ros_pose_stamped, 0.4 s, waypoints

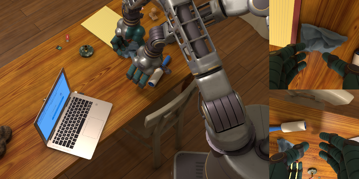R 454 495 122, 11 18 -98, -85 53 0, 34, tips 0 -32 232, 37 30 234, 0 30 235, -37 30 235. L 649 567 69, 0 2 -100, -44 -90 -2, 56, tips 0 43 232, 37 -40 235, 0 -41 235, -37 -41 234. Camera -635 497 1679, 54 2 -84, 6 -100 2
right_pose: {position: {x: 0.4542, y: 0.4950, z: 0.1224}, orientation: {x: -0.483, y: 0.869, z: 0.052, w: 0.091}}
right_gripper: {position: 0.0338}
right_thumb: {thumb_x: 0.0000, thumb_y: -0.0324, thumb_z: 0.2321}
right_index: {index_x: 0.0368, index_y: 0.0297, index_z: 0.2344}
right_middle: {middle_x: 0.0000, middle_y: 0.0297, middle_z: 0.2347}
right_ring: {ring_x: -0.0368, ring_y: 0.0298, ring_z: 0.2347}
left_pose: {position: {x: 0.6491, y: 0.5672, z: 0.0689}, orientation: {x: -0.974, y: 0.226, z: 0.001, w: 0.011}}
left_gripper: {position: 0.0556}
left_thumb: {thumb_x: 0.0000, thumb_y: 0.0433, thumb_z: 0.2319}
left_index: {index_x: 0.0368, index_y: -0.0404, index_z: 0.2346}
left_middle: {middle_x: 0.0000, middle_y: -0.0407, middle_z: 0.2346}
left_ring: {ring_x: -0.0368, ring_y: -0.0406, ring_z: 0.2344}

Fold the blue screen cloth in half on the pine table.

right_pose: {position: {x: 0.4543, y: 0.4948, z: 0.1224}, orientation: {x: -0.483, y: 0.870, z: 0.052, w: 0.091}}
right_gripper: {position: 0.0331}
right_thumb: {thumb_x: 0.0000, thumb_y: -0.0320, thumb_z: 0.2317}
right_index: {index_x: 0.0369, index_y: 0.0296, index_z: 0.2344}
right_middle: {middle_x: 0.0000, middle_y: 0.0297, middle_z: 0.2345}
right_ring: {ring_x: -0.0369, ring_y: 0.0298, ring_z: 0.2344}
left_pose: {position: {x: 0.6524, y: 0.5577, z: 0.0522}, orientation: {x: -0.957, y: 0.289, z: -0.002, w: 0.010}}
left_gripper: {position: 0.0559}
left_thumb: {thumb_x: 0.0000, thumb_y: 0.0434, thumb_z: 0.2319}
left_index: {index_x: 0.0369, index_y: -0.0402, index_z: 0.2345}
left_middle: {middle_x: 0.0000, middle_y: -0.0408, middle_z: 0.2345}
left_ring: {ring_x: -0.0369, ring_y: -0.0404, ring_z: 0.2343}
